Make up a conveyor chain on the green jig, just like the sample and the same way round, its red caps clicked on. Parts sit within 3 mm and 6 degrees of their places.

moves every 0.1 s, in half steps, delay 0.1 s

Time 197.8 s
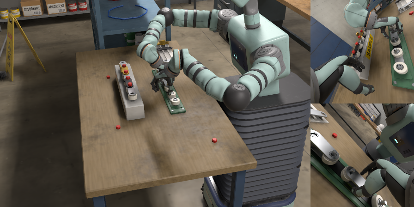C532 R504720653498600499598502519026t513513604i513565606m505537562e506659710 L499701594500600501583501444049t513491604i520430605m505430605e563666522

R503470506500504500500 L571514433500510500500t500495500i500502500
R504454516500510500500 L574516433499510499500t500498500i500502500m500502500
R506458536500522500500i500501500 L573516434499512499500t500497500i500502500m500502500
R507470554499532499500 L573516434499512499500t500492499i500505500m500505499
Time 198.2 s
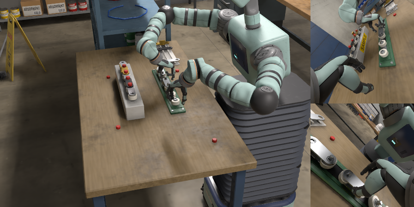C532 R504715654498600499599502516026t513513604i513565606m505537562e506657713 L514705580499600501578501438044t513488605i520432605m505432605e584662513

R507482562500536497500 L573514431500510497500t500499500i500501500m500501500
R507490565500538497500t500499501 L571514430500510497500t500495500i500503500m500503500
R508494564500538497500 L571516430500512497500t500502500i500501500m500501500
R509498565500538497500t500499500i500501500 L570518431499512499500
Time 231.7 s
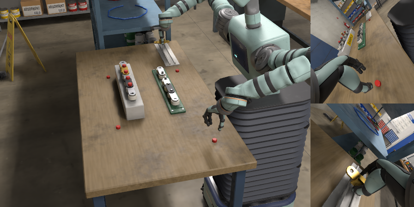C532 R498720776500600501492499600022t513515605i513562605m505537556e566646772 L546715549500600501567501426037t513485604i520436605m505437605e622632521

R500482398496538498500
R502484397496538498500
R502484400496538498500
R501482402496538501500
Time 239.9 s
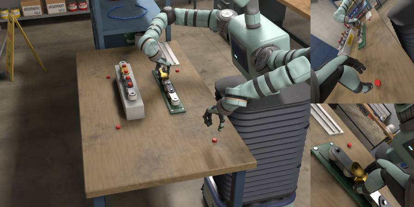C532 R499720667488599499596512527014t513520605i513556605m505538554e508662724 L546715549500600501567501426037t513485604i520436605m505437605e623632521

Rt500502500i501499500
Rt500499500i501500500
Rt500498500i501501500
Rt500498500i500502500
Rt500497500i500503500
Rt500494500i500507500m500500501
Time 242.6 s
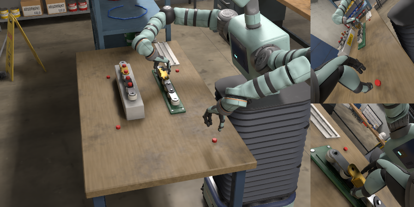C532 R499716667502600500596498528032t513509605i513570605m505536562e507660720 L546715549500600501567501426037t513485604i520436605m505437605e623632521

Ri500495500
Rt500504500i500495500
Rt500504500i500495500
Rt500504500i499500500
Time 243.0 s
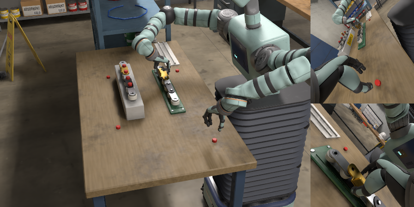C532 R499716667502600500596498528025t513513605i513564605m505536562e507660720 L546715549500600501567501426037t513485604i520436605m505437605e623632521

Rt500504500i500501500
Rt499500500i500498500
Rt500504499i501493499
Rt500506499i501491499m500500497
Rt500507499
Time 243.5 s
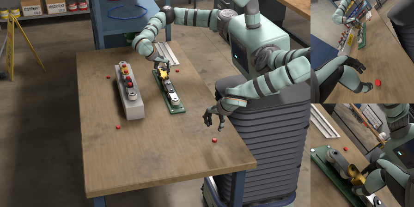C532 R499716667502600500596498528022t513515605i513563605m505536562e507660720 L546715549500600501567501426037t513485604i520436605m505437605e623632521

R503494503t500507499
R503490503m500500497
hold
R501494501t501507499m500500497
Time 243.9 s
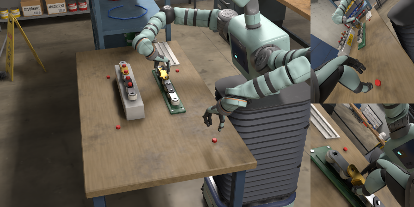C532 R499716667502600500596498528021t513516605i513563606m505536558e508660720 L546715549500600501567501426037t513485604i520436605m505437605e623632521

hold
hold
R504494504493502501500m500501498
R504492507484504504500
R505492509476504506500
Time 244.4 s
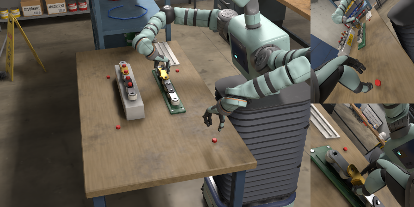C532 R499715667502600498596499527022t513516605i513563606m505537555e508660721 L546715549500600501567501426037t513485604i520436605m505437605e623632521

R507492510471504508500
R505494509474504508500t500506499i500494499
R505496506480504505500i500496499
R501498501500500500500t500506499i500496499
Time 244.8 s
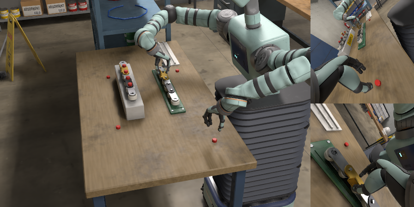C532 R499714667496598479597509524015t513519604i513556605m505537554e511663731 L546715549500600501567501426037t513485604i520436605m505437605e623632521

Rt500507499
Ri500498500
hold
Rt501506499i500498500
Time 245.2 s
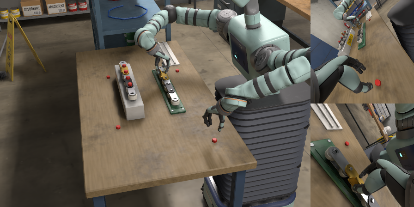C532 R499714667496598479597509524012t512521604i514552604m505537554e511663731 L546715549500600502567501426037t513485604i520436605m505437605e623632521

hold
Ri500499500
R504498502
Rt501506499
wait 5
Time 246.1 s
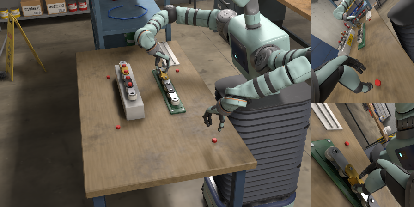C532 R499714667496598479597509524011t513521604i514551604m505537554e511663731 L546715549500600501567501426037t513485604i520436605m505437605e623632521

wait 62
Rt501505499i500501500
Rt500499500i499507501m500500502
Rt500491500i499515501m500499506
Rt500489500i499517501m500499505
Rt500490500
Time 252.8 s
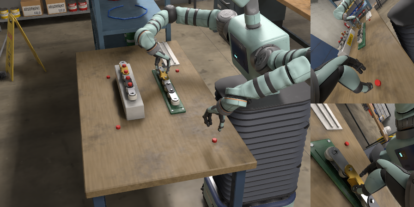C532 R499714667496598479597509524021t513516604i513561605m505536558e511663731 L546715549500600501567501426037t513485604i520436605m505437605e623632521

Rt500494500m500500504
Rt500498500
hold
hold
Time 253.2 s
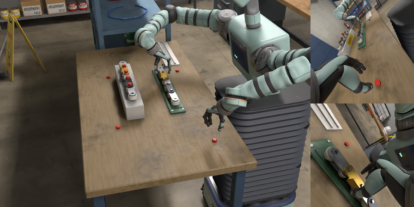C532 R499714667496598479597509524032t512509604i512569605m505536562e511663731 L546715549500600501567501426037t513485604i520436605m505437605e623632521

hold
R501492501 L503508500500510500500
R501486501 L503520500500520500500
R503470503 L500528500500526500500
R508456509503496500500t500502500i500499500 L500530500500530500500
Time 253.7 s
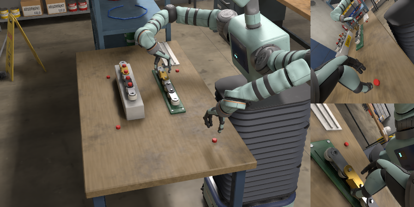C532 R499713667496598479597509524032t512509604i512569605m505536562e511662731 L546717549500600502561501421037t513485604i520436605m505437605e621635519

R523460536507484499500t501506500i501495500m500500499 L503524500500524500500
R538472563511474498500t500503500i500498500m500501500 L506514500499516501500
R544488576513470499500t500504500i500497500 L504504502
R546500578513468499500t500506500i500495500m500500498
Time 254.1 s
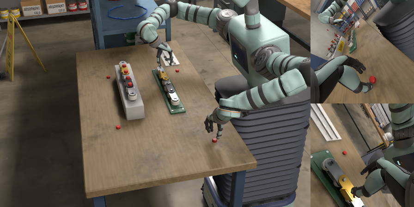C532 R503706675498599484594507534027t513512604i513566605m505537562e514655735 L546723548500600502546501411037t513485604i520436605m505437605e617640516

R546510578516468499500t500501500i500498500m500499500 L501496501500500500500
R546518575516468499500t500505499i500494499m500500499
R542522568514470500500t500499500i500501500m500500501
R536524559511476500500i500501500
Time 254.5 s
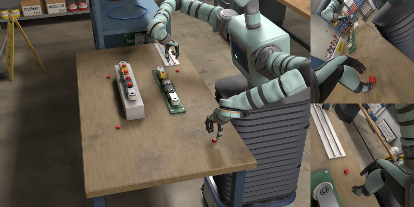C532 R513708692501600493583503556021t513516604i513563605m505536562e520650744 L546723548500600501545501411037t513485604i520436605m505437605e617641516

R526524539508484500500
R515522522506492500500
hold
R503502503500498500500
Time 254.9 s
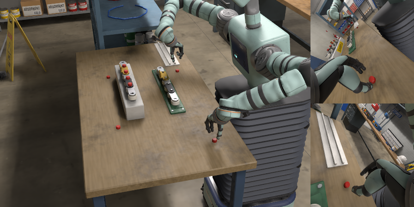C532 R518713701500600500575500566022t513515604i513563605m505537562e524650748 L546723549500600501545501411037t513485604i520436605m505437605e617641516

hold
R501498501500500500500
hold
hold
hold
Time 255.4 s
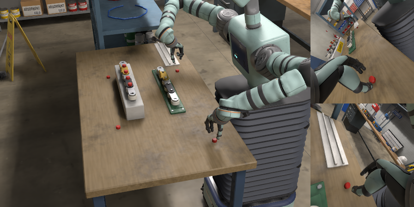C532 R518714701500600500575500567023t513515604i513564605m505537562e524650748 L546723548500600501545501411037t513485604i520436605m505437605e617641516

L503496503
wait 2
L501498501
hold
L503500500t500499500i500502500m500501500
L504506499t500495500i500503500m500502500
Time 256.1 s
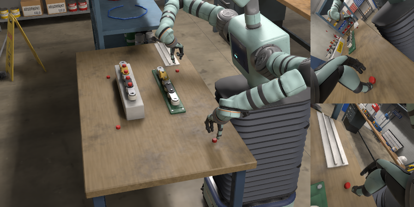C532 R518714701500600500575500567023t513515604i513564605m505537562e524650748 L546723549500600501545501411037t513485604i520436605m505437605e617641516

L503514497t500498500i500502500
L501522499t500497500i500502500
L501524501t501490498i500505499m500505499
L501518501t500499500i500501500m500501500
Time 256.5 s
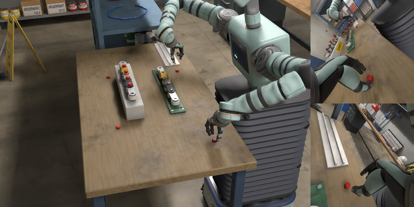C532 R518714701500600500575500567023t513515604i513564605m505537562e524650748 L546727548500600502545501411032t513483604i520438605m505438605e616642515

L501508501t500493499i500504499m500504499
Lt499504501i500499500m500499501
hold
hold
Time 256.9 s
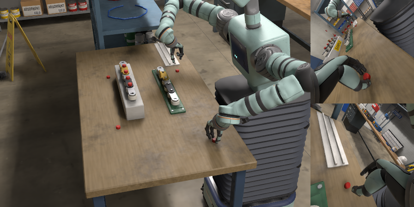C532 R518714701500600500575500567023t513515604i513564605m505537562e524650748 L546730548500600502545501411023t513477604i520442605m505442604e615644514

Lt500498500i500501500m500502500
Lt500495500i500503500m500505500
Lm500505500
Lt500496500i500503500m500505500
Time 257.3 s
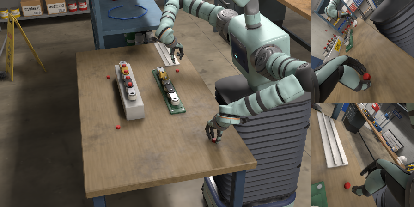C532 R518714701500600500575500567023t513515604i513564605m505537562e524650748 L546730548500600501545501411024t513478604i520442605m505442605e615644514

Lt500496500i500503500m500505500
Li500503500m500505500
Lt500496500i500503500m500505500
Lt500501500i500504501m500501500
